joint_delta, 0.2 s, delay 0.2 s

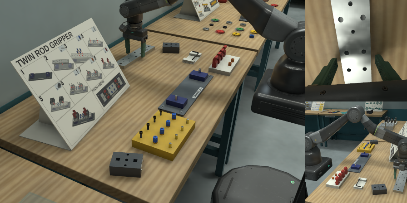R joints -4 68 44 0 68 -83, 760 -10 25, 0 0 -100, 100 -5 0, 74. Torso joints 501. Base. Camera 53 1173 616, 39 -75 -53, -88 -47 1

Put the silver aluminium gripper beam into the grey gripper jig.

R500508502500489499500 B500500500
